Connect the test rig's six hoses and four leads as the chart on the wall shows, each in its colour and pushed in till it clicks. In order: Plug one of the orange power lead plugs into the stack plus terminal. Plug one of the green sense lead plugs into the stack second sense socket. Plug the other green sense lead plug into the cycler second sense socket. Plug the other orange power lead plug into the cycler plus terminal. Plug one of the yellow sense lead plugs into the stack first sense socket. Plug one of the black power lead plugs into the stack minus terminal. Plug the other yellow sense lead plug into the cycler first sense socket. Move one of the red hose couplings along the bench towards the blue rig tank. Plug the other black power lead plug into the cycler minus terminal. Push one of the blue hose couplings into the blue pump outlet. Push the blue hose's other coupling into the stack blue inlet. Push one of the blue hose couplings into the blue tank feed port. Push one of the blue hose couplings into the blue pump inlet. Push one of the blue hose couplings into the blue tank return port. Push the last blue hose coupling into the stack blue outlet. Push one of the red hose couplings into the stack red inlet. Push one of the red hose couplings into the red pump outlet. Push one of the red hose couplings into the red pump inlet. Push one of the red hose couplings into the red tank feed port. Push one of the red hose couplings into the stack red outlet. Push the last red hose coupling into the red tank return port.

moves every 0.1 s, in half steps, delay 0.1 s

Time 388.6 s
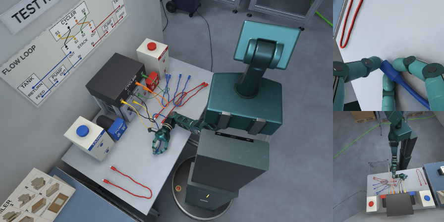C560 R464803350458559431530581551018t500479652i514508651m487508651e534746363

Ri493497497m507499497
Ri493497497m507499497
Ri493497497m507499497
Ri493497497m507499498
Ri493497497m507499498
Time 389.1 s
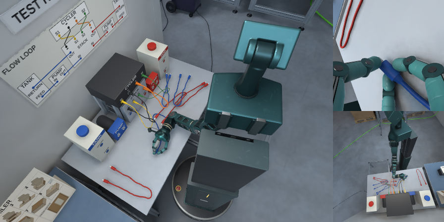C560 R464803350458559431530581551018t500479652i514508651m487508651e534746363

Ri493497497m507499498
Ri493497497m507499498
Ri493497497m507499497
Ri493498497m507499497
Ri493498497m507499497
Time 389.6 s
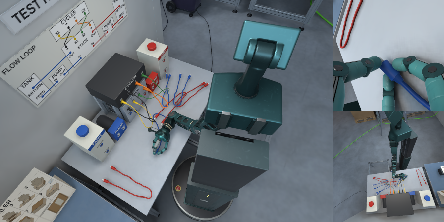C560 R464803350458559431530581551018t500479652i514508651m487508651e534746363

Rt500504499i493498497m507499497
Ri493498497m507499498
Ri493498497m507499498
Ri492498497m507499497
Ri492498497m507499497
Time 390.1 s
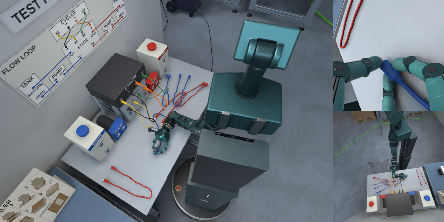C560 R464803350458559431530581551018t500479652i514508651m487508651e534746363

Ri492498497m507499497
Ri492498497m507499497
Ri492498497m507499497
Ri492498497m507499497
Ri492498497m507499497
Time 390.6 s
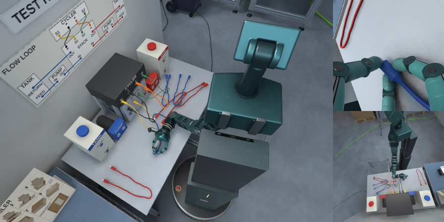C560 R464803350458559431530581551018t500479652i514508651m487508651e534746363

Ri492498497m507499497
Ri492498497m507499497
Ri492498497m508499497
Ri492498497m508499497
Ri492498497m508500497
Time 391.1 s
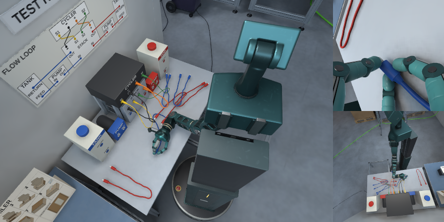C560 R464803350458559431530581551018t500479652i514508651m487508651e534746363

Ri492498497m508500497
Ri492498497m508500497
Ri492498497m508500497
Ri492498497m508500497
Ri492498497m508500497
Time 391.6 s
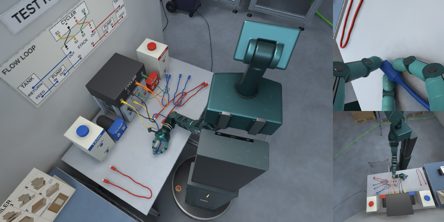C560 R464803350458559431530581551018t500479652i514508651m487508651e534746363

Ri492498497m508500497
Ri492498497m508500497
Ri492498497m508500497
Ri492498497m508500498
Ri492498497m508500498
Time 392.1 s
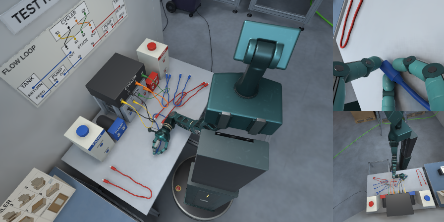C560 R464803350458559431530581551018t500479652i514508651m487508651e534746363

Ri492498497m508500497
Ri492498497m507500497
Ri492498497m508500497
Ri492498497m508500497
Ri492498497m508500497
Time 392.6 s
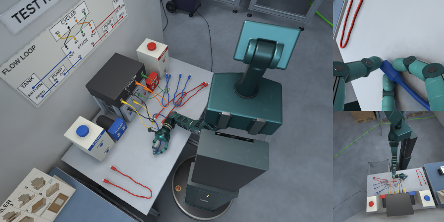C560 R464803350458559431530581551018t500479652i514508651m487508651e534746363

Ri492499497m508500497
Ri492499497m508500497
Ri492499497m508500497
Ri492499497m508500497
Ri492499497m508500497
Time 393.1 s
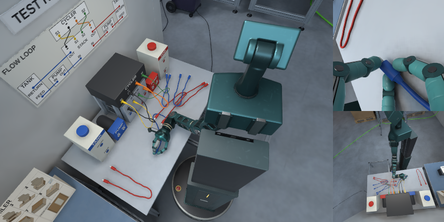C560 R464803350458559431530581551018t500479652i514508651m487508651e534746363

Ri492499497m507500497
Ri492499497m508500497
Ri492499497m508500497
Ri492499497m508500497
Ri492499497m508500497
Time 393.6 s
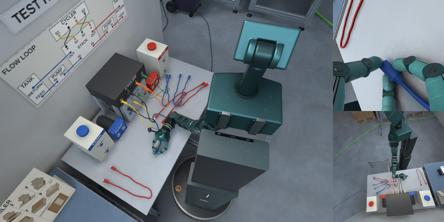C560 R464803350458559431530581551018t500479652i514508651m487508651e534746363

Ri492499497m508500497
Ri492499497m508500498
Ri492499497m507500498
Ri492499497m508500497
Ri492499497m507500497
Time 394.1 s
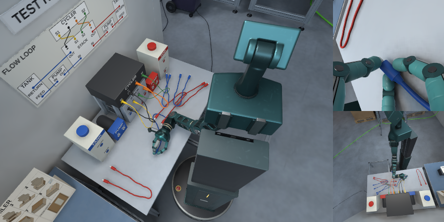C560 R464803350458559431530581551018t500479652i514508651m487508651e534746363

Ri492499497m507500497
Ri492499497m507500497
Ri492499497m508500497
Ri492499497m508499498
Ri492499497m507499498
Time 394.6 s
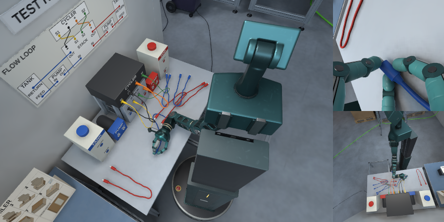C560 R464803350458559431530581551018t500479652i514508651m487508651e534746363

Ri492499497m507500498
Ri492499497m507500497
Ri492500497m507500497
Ri492500497m507500497
Ri492500497m508499497
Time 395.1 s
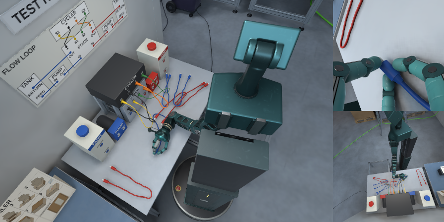C560 R464803350458559431530581551018t500479652i514508651m487508651e534746363

Ri492500497m508499497
Ri492500497m507499497
Ri492500497m507499497
Ri492500498m507499498
Ri492500498m507500498
Ri492500498m507500498
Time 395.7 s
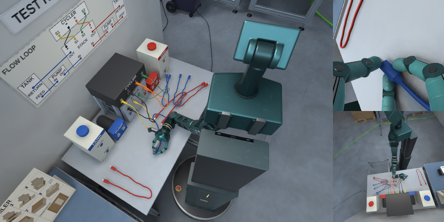C560 R464803350458559431530581551018t500479652i514508651m487508651e534746363

Ri492500497m507500498
Ri492500497m508499497
Ri492500497m507500497
Ri492500497m507500497
Ri492500497m507500497
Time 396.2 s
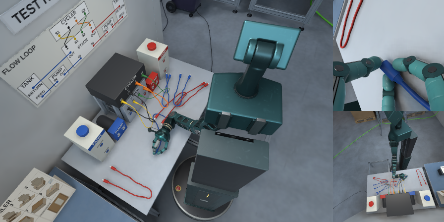C560 R464803350458559431530581551018t500479652i514508651m487508651e534746363

Ri492500497m507499497
Ri492500497m507499497
Ri492500498m507499498
Ri492500498m507499498
Ri492500498m507500498
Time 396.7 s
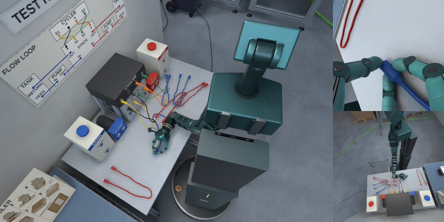C560 R464803350458559431530581551018t500479652i514508651m487508651e534746363

Ri492500497m507500497
Ri492500497m507500497
Ri492500497m507499497
Ri492500497m507499497
Rt500503499i494500499m505500499
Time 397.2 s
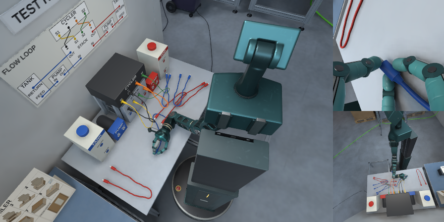C560 R464803350458559431530581551018t500479652i514508651m487508651e534746363

Rt500502499i496501499m503500500
R501504498498500499500t500501499i497501499m502501500
R501504498497500501500i497501499m502501499
R501504498497498501500i498501500m501501500
R501504498495498502500t500501500i498501500m501501500
